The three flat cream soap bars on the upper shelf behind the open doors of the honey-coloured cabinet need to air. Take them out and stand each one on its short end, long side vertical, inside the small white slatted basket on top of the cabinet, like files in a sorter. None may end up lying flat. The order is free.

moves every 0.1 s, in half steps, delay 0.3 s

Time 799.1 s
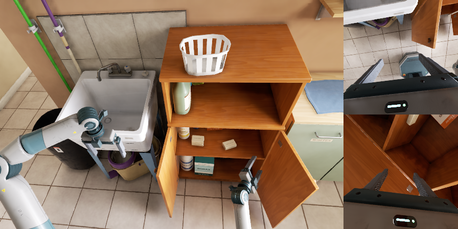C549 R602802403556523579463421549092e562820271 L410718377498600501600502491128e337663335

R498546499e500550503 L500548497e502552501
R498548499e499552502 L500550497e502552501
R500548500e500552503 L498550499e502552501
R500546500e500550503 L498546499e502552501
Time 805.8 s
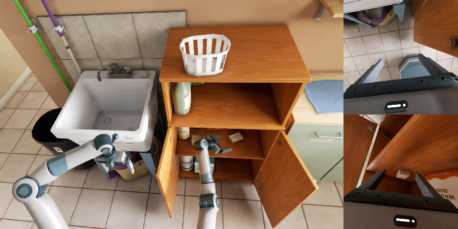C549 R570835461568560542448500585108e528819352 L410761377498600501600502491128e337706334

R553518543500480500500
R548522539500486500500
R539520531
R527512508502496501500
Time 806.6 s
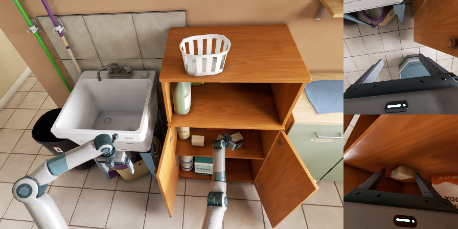C549 R588842474555561557428500570108e538811352 L410761377498600501600502491128e337706334

R519500464
R520500465
R518500471
R506498492500496500500
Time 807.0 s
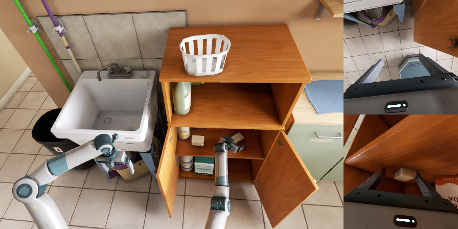C549 R590842469555560558428499569108e543819347 L410761377498600501600502491128e337706334

R493498518500494500500
R487496536498490499500
R490496538500488500500 L498498499
R494494526500490500500
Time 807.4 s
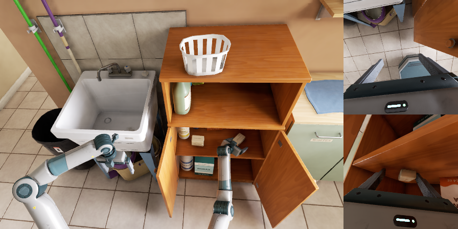C549 R593842465554560558427499569108e546822344 L410761377498600501600502491128e337706334

R498496512
hold
hold
hold
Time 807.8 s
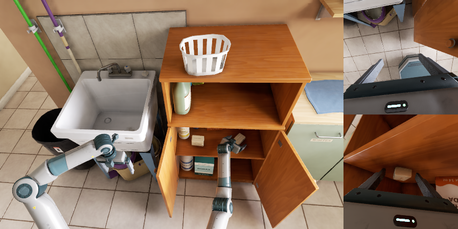C549 R592842470551561561424500564108e545818346 L410761377498600501600502491128e337706334

hold
hold
R498498499
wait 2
R497498497500506500487
R495496496500512500477
R494496498501516498500
R494496498501516498500
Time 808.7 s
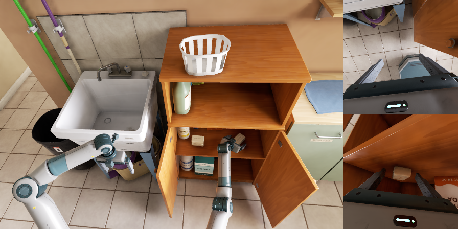C549 R591842471551561561423500564108e545818347 L410761377498600501600502491128e337706334

R496496499501512498500
R500496497
hold
R500498497500500500460
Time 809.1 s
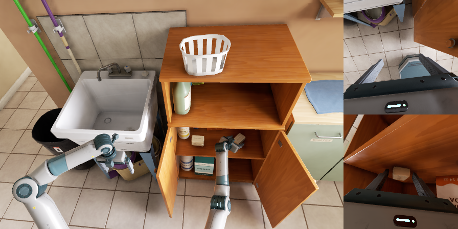C549 R591842471555560557428500570085e542816349 L410761377498600501600502491128e337706334

R500498497500500500460
R500498497500500500460
R500498497500500500490
R500498497500500500490
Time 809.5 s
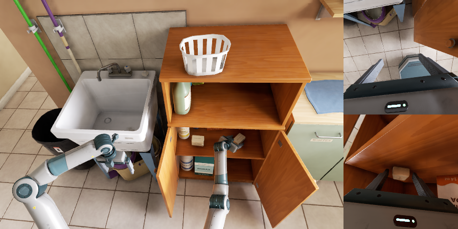C549 R591842470557560556430500572073e541815349 L410761377498600501600502491128e337706334

R498498499500500500490
R497494497
R489480491
R477460481
R465440467502504501500e495524491
R460434457502506501500
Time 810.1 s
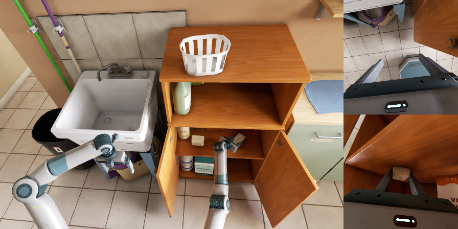C549 R590842470557560556430500572055e541815349 L410761377498600501600502491128e337706334

R465448464503512503500
R478462477504516501500
R486476489506518502500
R494482495506518502500
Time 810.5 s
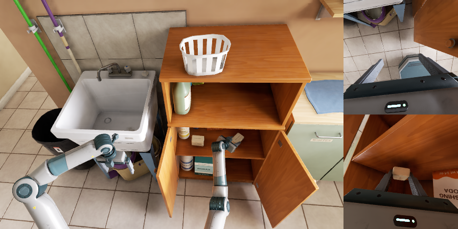C549 R585834466557560555431499573055e541819348 L410761377498600501600502491128e337706334

R500488497507518503500
R503490500507518503500
R504494501507518503500
R503494503507518503500
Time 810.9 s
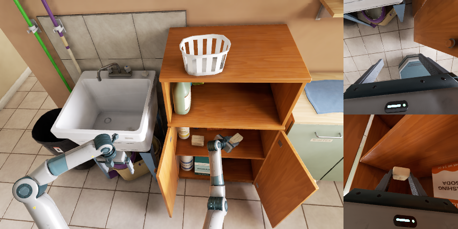C549 R582830463562560551439496579055e538819349 L410761377498600501600502491128e337706334

R506492502509518502500
R506494502509518502500
R507496501509518502500
R506496499509518505500
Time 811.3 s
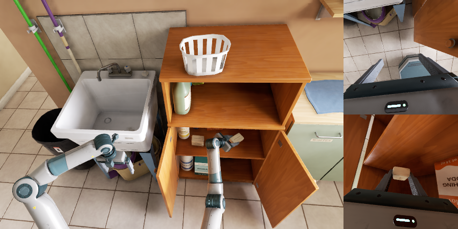C549 R583829463566559546448491585055e535816351 L410761377498600501600502491128e337706334

R507496498509520505500
R510496498510520503500
R510496498510520503500
R508498496510520503500
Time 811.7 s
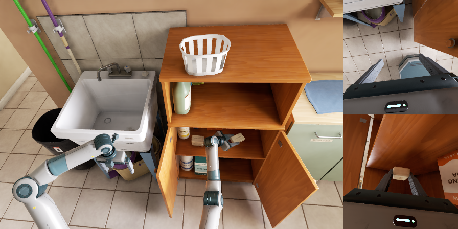C549 R584829464570558542458486590055e532812354 L410761377498600501600502491128e337706334

R508496493513520503500
R508496493513520503500
R509496492513520503500
R509494492513520503500
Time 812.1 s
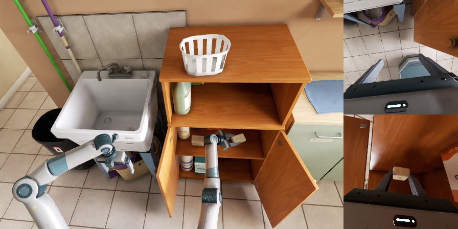C549 R586829464573558536470479593055e530807356 L410761377498600501600502491128e337706334

R508494491513520503500
R507496488513520503500
R507494488513520503500
R510492485516520503500
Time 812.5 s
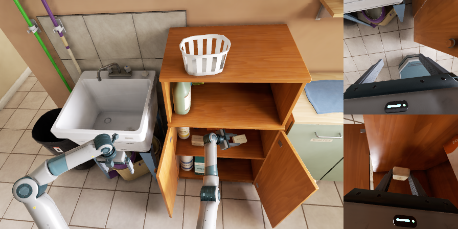C549 R588828463576556532482472594055e528803358 L410761377498600501600502491128e337706334

R511490483516520503500
R512490479517522504500
R512488476519524502500
R511488473522526502500
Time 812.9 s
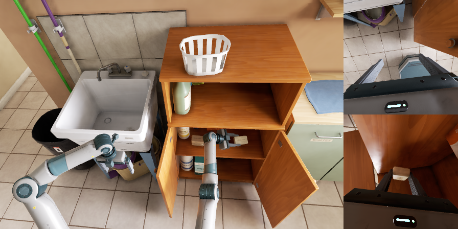C549 R589828461579556527494463593055e527799359 L410761377498600501600502491128e337706334

R513486467527530501500
R513486459529532503500
R513482452532532502500
R510480446533532501500
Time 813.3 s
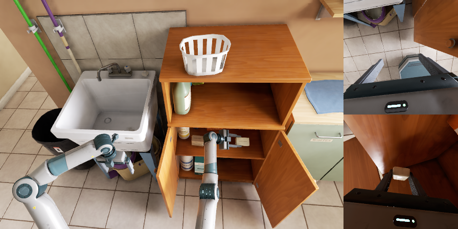C549 R591827458581554522508453588055e527799359 L410761377498600501600502491128e337706334

R509476443536532500500
R510474439536530500500
R510474433536530500500
R506474428536528500500
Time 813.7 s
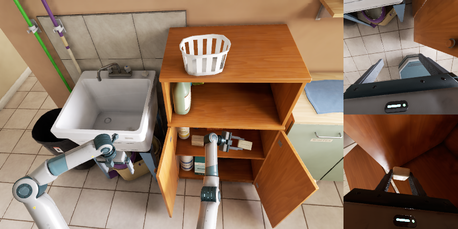C549 R593824450584553516525438574055e529806357 L410761377498600501600502491128e337706334

R504472424537528499500
R503470420538528500500
R504466416538526500500
R502466417537524499500
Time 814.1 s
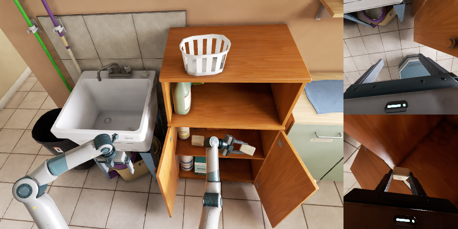C549 R595820439586550513537424553055e532817352 L410761377498600501600502491128e337706334

R502470427532520498500
R501476444525516497500e497532482
R501484467516510500500
R500492484
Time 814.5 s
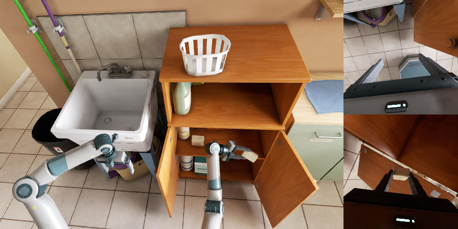C549 R595815425587548511543414528055e534827346 L410761377498600501600502491128e337706334

R499494494
hold
hold
hold
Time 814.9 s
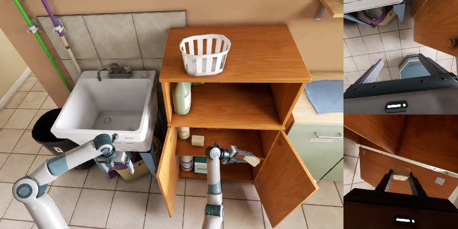C549 R596812418588546511545412515055e534831343 L410761377498600501600502491128e337706334

hold
R500494497 L500494497
R500488497e498492499 L500488497e500492503
R500480497e498482499 L500480497e500484503
R500470500e498472499 L500474497e500474503
R500464500e500466500 L500466500e500468503
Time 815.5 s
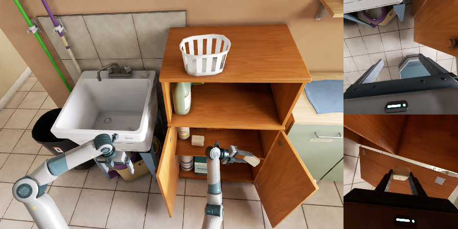C549 R596812418588546511545412515055e534831343 L410761377498600501600502491128e337706334

R500456500e500458500 L500458500e500462503
R500450497e500452500 L501450498e502456504
R500442497e499448502 L500444497e500450503
R500436497e499444504 L500438497e503448503
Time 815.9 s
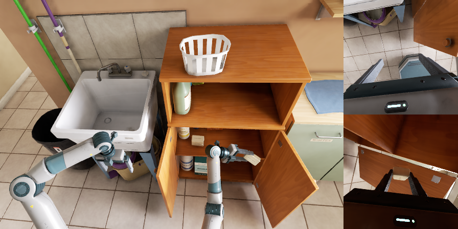C549 R596807418588546511545412515055e534827343 L410756377498600501600502491128e337702334

R498436499e499444504 L498438499e502450501
R498440499e499446504 L500442497e503450503
R498446499e499448502 L500446497e502452504
R501448498e498450499 L501448498e502452504
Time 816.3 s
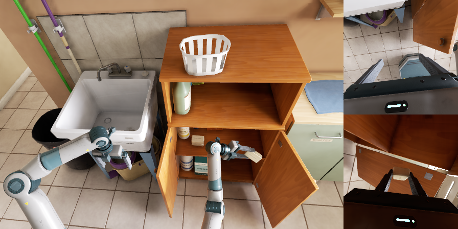C549 R596797418588546511545412515055e534818344 L410746377498600501600502491128e338693334

R501448498e498450499 L501448498e500452503
R500446497e499448502 L498448499e500452503
R498446499e500450500 L498450499e500452503
R498444499e499448502 L500448497e500452503
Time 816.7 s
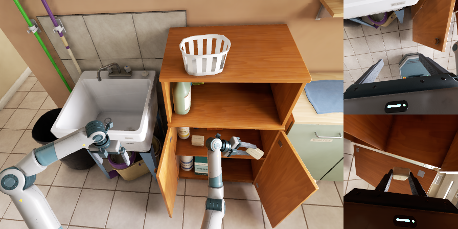C549 R596788418588546511545412515055e534809344 L410736377498600501600502491128e338684334

R500448500e499450502 L500448497e502452504
R501448498e497450500 L500448497e502452504
R500446497e500450500 L500448497e502452504
R500446497e500450500 L501448498e502452504
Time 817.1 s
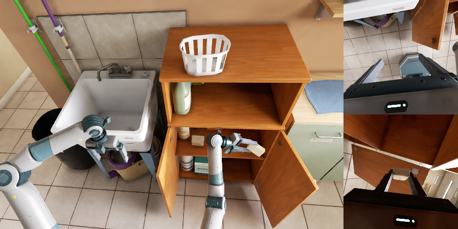C549 R596779418588546511545412515055e534800344 L410728377498600501600502491128e338675334

R498446499e500450500 L501448498e502452504
R498448499e499450502 L500450500e502452504
R498448499e499450502 L498450499e500452503
R500448497e499450502 L500450497e500452503
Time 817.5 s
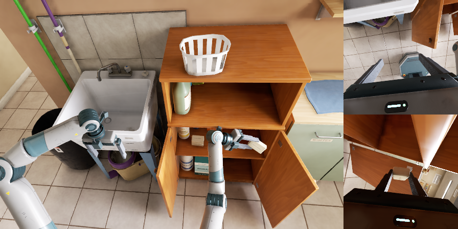C549 R596770418588546511545412515055e534791344 L410719377498600501600502491128e338666334

R500448497e497450500 L500448497e500452503
R500444497e499448502 L500446497e502452504
R498446499e499448502 L500446497e502452504
R500446500e499448502 L500448497e502452504
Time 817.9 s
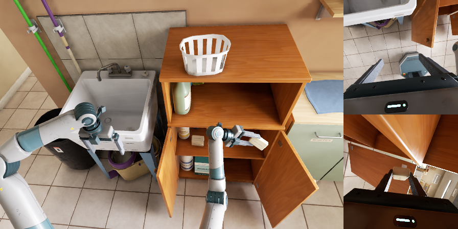C549 R596761418588546510545412515055e534782344 L410710377498600501600502491128e338657334

R501448498e500450500 L500450497e502452504
R500448497e500450500 L500450497e502454504
R500450497e500452500 L500450497e502454504
R500448497e499450502 L498448499e502454504
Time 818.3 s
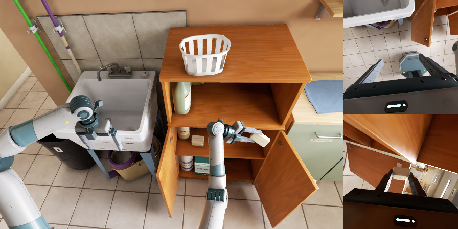C549 R596752418588546511545412515055e534774344 L410701377498600501600502491128e338649334

R500448497e497450500 L498450499e502454504
R500446497e499448502 L500448497e502452504
R498446499e499448502 L500448497e502452504
R498446499e499448502 L500448497e502452504
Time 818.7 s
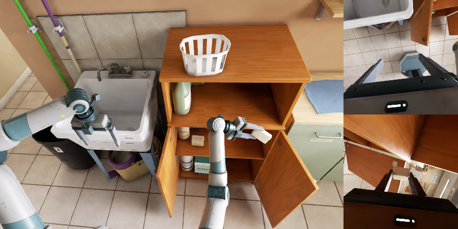C549 R596744418588546510545412515055e534765344 L410692377498600501600502491128e338640334

R498448499e499448502 L500448497e502452504
R500446497e499448502 L500448497e502452504
R500448497e497450500 L500450497e502452504
R500446497e499448502 L500448497e502452504
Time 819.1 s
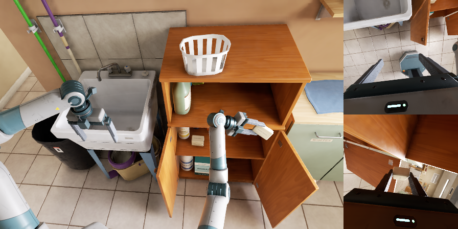C549 R596735418588546511545412515055e534756344 L410684377498600501600502491128e338631334

R500446497e499448502 L500448497e502452504
R500446497e499448502 L501448498e502452504
R500446497e499448502 L501448498e502452504
R498448499e499448502 L500450497e502452504
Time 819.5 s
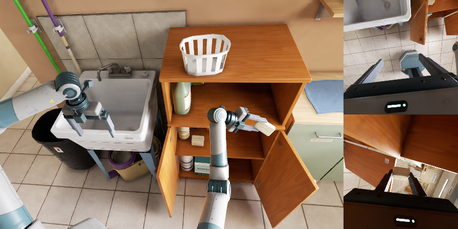C549 R596725418588546511545412515055e534745344 L410674377498600501600502491128e338620334

R498454499e498452499 L500454497e501454506
R500460497e497456497 L498462499e498456506
R500468497e497466497 L498470499e499466507
R500476497e497476500 L500478497e501478506
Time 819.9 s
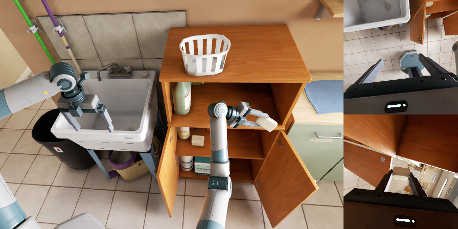C549 R595717418588546511545412515055e534739344 L410666377498600501600502491128e338613334

R498484499 L500484497e502490504
hold
hold
hold
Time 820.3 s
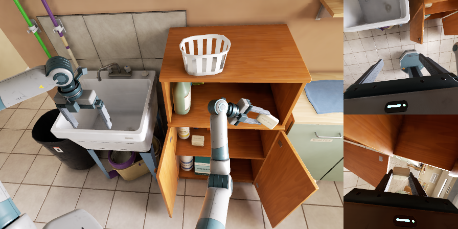C549 R596713418588546511545412515055e534732343 L410662377498600501600502491128e337607334

hold
R500490497 L500494497
R500482497e502484501 L500484497e502490504
R500472497e500474500 L500474497e502478504
R500460497e500462500 L500462497e502464504
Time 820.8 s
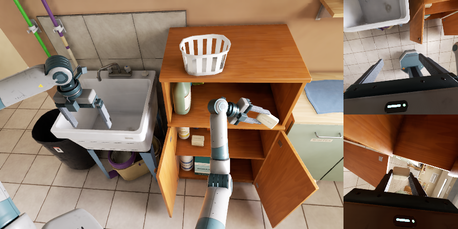C549 R595712418588546511545412515055e534732343 L410661377498600501600502491128e337606334

R500452497e499454502 L500452497e502458504
R500442497e499446504 L500442497e503452503
R500436497e498442506 L500436497e505450504
R500438497e499444504 L500440497e503450503
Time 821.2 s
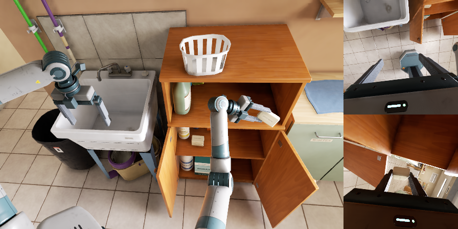C549 R595708418588546511545412515055e534728343 L410656377498600501600502491128e337602334

R500444497e497446503 L500446497e502452504
R500446497e499448502 L500450497e502452504
R500446497e499448502 L500448497e502452504
R500448497e499448502 L500450497e502452504
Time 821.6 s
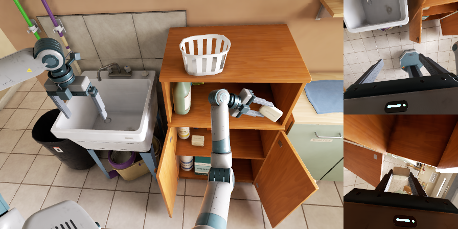C549 R596697418588546511545412515055e534719344 L410646377498600501600502491128e338593334

R500446497e499448502 L500448497e502452504
R500448497e499448502 L500448497e502452504
R500446497e499446502 L500446497e502452504
R500444497e497444503 L500444497e502452504
